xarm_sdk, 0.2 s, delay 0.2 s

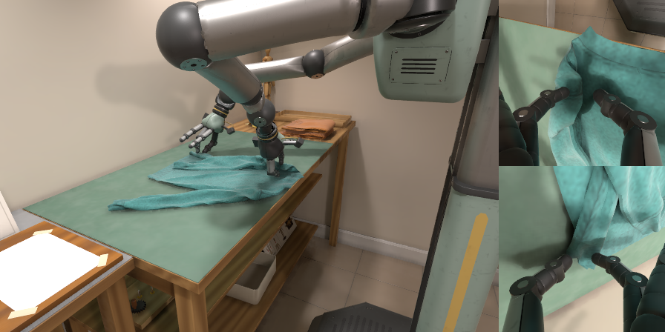R 731 -53 847, 31 40 -86, 0 91 42, 24, tips 0 -21 145, 23 100 131, 0 20 147, -23 102 129. L 395 -13 850, 0 -53 -85, -10 84 -53, 30, tips 0 24 144, 23 -102 130, 0 -24 146, -23 -102 130. Base. Camera 34 819 1207, 46 -81 -36, -87 -49 -1
right.set_servo_cartesian([730.9, -53.1, 847.0, 153.8, 16.2, 172.5])
right.set_gripper_position(160)
right.move_thumb(0.0, -21.5, 144.8)
right.move_index(23.0, 100.5, 131.1)
right.move_middle(0.0, 20.0, 146.7)
right.move_ring(-23.0, 102.4, 129.0)
left.set_servo_cartesian([394.9, -12.5, 850.0, -148.0, -3.0, -175.2])
left.set_gripper_position(199)
left.move_thumb(0.0, 23.6, 144.5)
left.move_index(23.0, -102.3, 129.5)
left.move_middle(0.0, -23.6, 146.3)
left.move_ring(-23.0, -101.5, 130.2)
base.move(0.0, 0.0, 0.0)

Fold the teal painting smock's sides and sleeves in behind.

right.set_servo_cartesian([727.3, -61.8, 847.8, 153.8, 16.1, 172.5])
right.set_gripper_position(181)
right.move_thumb(0.0, -24.2, 145.7)
right.move_index(23.0, 103.5, 128.1)
right.move_middle(0.0, 20.3, 146.8)
right.move_ring(-23.0, 103.1, 128.4)
left.set_servo_cartesian([395.1, -3.2, 869.8, -148.0, -3.1, -175.2])
left.set_gripper_position(223)
left.move_thumb(0.0, 27.5, 145.4)
left.move_index(23.0, -102.1, 129.9)
left.move_middle(0.0, -23.3, 146.2)
left.move_ring(-23.0, -102.7, 129.1)
base.move(0.1, 0.2, 0.0)
